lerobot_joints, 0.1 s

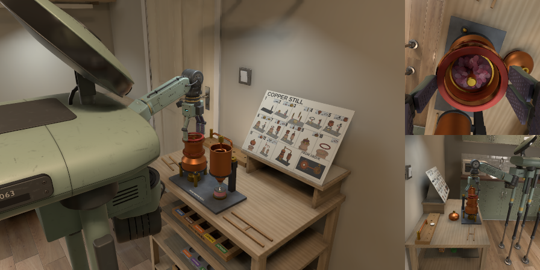R joints -75 105 76 67 -99 -108 80, 681 391 234, 0 0 -100, 96 27 0, 90. Torso joints 619. Base. Camera -3 -577 715, 56 74 -38, 80 -61 0
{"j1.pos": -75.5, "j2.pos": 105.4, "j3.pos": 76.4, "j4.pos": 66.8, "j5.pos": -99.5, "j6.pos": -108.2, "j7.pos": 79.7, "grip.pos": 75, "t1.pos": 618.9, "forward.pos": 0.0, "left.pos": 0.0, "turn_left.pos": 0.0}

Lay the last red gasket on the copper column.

{"j1.pos": -75.6, "j2.pos": 105.3, "j3.pos": 76.3, "j4.pos": 67.3, "j5.pos": -99.5, "j6.pos": -108.2, "j7.pos": 79.3, "grip.pos": 68, "t1.pos": 618.9, "forward.pos": 0.0, "left.pos": 0.1, "turn_left.pos": 0.0}
